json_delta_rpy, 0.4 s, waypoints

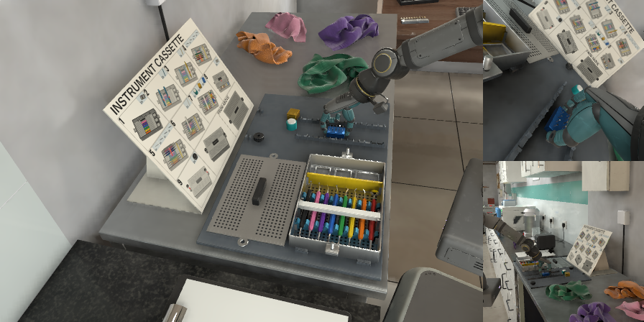R 479 39 22, 0 0 -100, 96 29 0, 25, tips 13 12 105, 13 64 105, 5 36 57. Base. Camera 189 779 642, 48 -57 -67, -82 -56 -11

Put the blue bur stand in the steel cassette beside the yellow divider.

{"arm": {"position": {"x": -0.3, "y": 0.5, "z": 8.4}, "grip": 0.13, "thumb": {"thumb_x": 0.9, "thumb_y": 10.8, "thumb_z": -1.2}, "index": {"index_x": 1.0, "index_y": -10.5, "index_z": -1.0}, "middle": {"middle_x": 0.0, "middle_y": 0.0, "middle_z": -3.0}}, "base": {"forward": 0.1, "left": 0.0, "turn_left": 0.0}}
